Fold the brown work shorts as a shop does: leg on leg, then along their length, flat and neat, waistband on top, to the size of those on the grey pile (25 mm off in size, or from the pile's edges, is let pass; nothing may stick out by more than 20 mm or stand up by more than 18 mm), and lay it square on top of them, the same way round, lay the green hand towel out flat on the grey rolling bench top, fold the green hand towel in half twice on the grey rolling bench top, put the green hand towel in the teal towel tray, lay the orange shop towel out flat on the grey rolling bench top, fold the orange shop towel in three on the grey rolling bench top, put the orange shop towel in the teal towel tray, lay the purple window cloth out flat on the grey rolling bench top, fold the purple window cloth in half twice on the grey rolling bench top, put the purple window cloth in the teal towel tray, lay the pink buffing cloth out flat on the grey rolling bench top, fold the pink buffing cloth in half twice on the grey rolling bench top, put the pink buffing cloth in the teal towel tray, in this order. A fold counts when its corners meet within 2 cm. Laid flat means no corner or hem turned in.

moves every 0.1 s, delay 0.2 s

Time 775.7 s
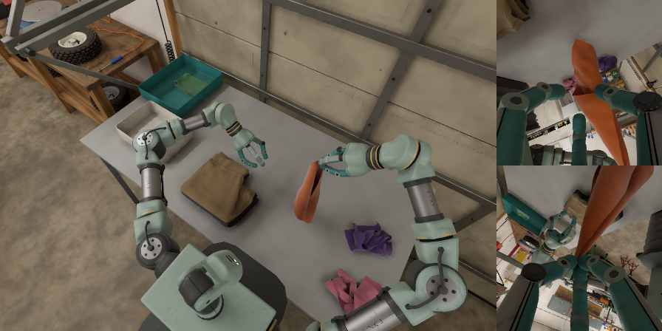C557 R558672366441571537457510410000t500488648i507503649m497503648e599657279 L514725403562564455559500581040t500529646i524486646m476486646e416692394

R499495495504488491500 L506497492496501494500
R500494495505488491500 L507497491496501494500
R500495495504487491500 L506497492496501494500
R500496495504487492500 L505497493496501495500
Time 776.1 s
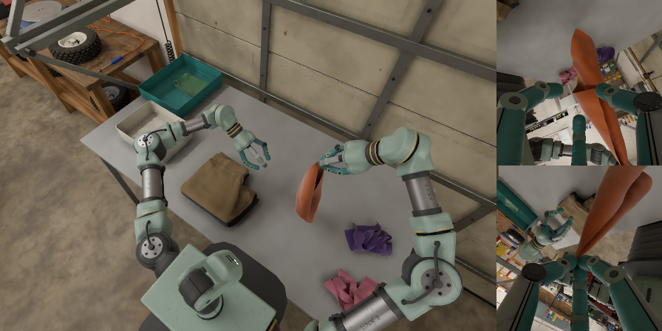C557 R558671364444576532473519406000t500488648i507503649m497503648e596654281 L516724401566558451560501580047t500531647i527484647m473484646e416695395

R500497495504487492500e493497507 L505497493496501495500e503505501
R500497496504487492500e491493507 L505497492496501495500
R500497495504487492500 L506496491496501495500
R501497495503487493500 L506497491496501495500
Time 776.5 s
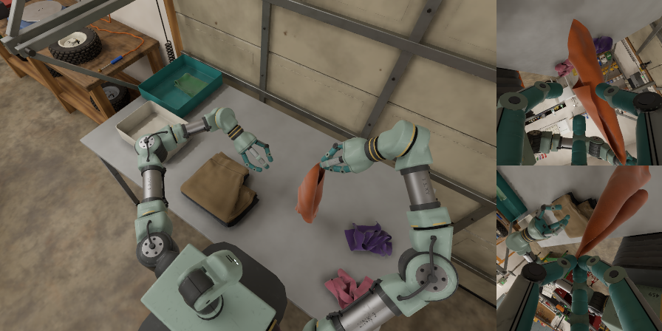C557 R559670363447580527491526404000t500488648i507503649m497503648e593651283 L518723399568550447561501580047t500531647i527484647m473484646e416697395

R501497494503486494500 L506496492496501495500
R501497495503486494500 L506496491496501495500
R500497495503486494500 L506496491496501494500
R499497495503486494500 L506496490496501494500
